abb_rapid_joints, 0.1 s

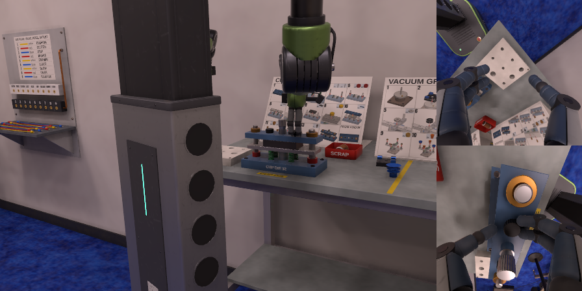R joints -44 3 93 -9 -56 -166, 429 99 117, 0 0 -100, -84 -54 0, 30, tips 0 -27 130, 12 19 130, -12 20 130. L joints 36 -19 129 -15 -72 -157, 319 428 204, 0 0 -100, 51 86 0, 65, tips 0 42 145, 12 -40 146, -12 -41 146. Torso joints 834. Base. Camera -558 -728 387, 61 76 -23, 77 -63 -5
T_ROB_R: MoveAbsJ [-44.4,2.9,92.9,-9.3,-56.4,-165.8], vmax, fine, tool0;
T_ROB_R: g_MoveTo 29.5;
T_ROB_R: Set_thumb [0.0,-26.8,130.3];
T_ROB_R: Set_index [11.5,19.3,130.0];
T_ROB_R: Set_middle [-11.5,20.4,130.0];
T_ROB_L: MoveAbsJ [36.0,-19.2,128.6,-15.5,-72.4,-156.8], vmax, fine, tool0;
T_ROB_L: g_MoveTo 64.9;
T_ROB_L: Set_thumb [0.0,41.6,145.1];
T_ROB_L: Set_index [11.5,-40.2,146.2];
T_ROB_L: Set_middle [-11.5,-40.7,146.1];
Set_torso [834.5];
Set_base [0.0,0.0,0.0];

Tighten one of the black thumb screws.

T_ROB_R: MoveAbsJ [-45.1,2.7,92.9,-12.0,-57.1,-161.5], vmax, fine, tool0;
T_ROB_R: g_MoveTo 14.4;
T_ROB_R: Set_thumb [0.0,-12.2,123.5];
T_ROB_R: Set_index [11.5,13.9,127.5];
T_ROB_R: Set_middle [-11.5,12.4,126.1];
T_ROB_L: MoveAbsJ [36.1,-19.2,128.7,-15.4,-72.4,-156.8], vmax, fine, tool0;
T_ROB_L: g_MoveTo 66.0;
T_ROB_L: Set_thumb [0.0,42.2,144.9];
T_ROB_L: Set_index [11.5,-41.1,146.0];
T_ROB_L: Set_middle [-11.5,-41.1,145.9];
Set_base [-0.2,-0.1,0.0];
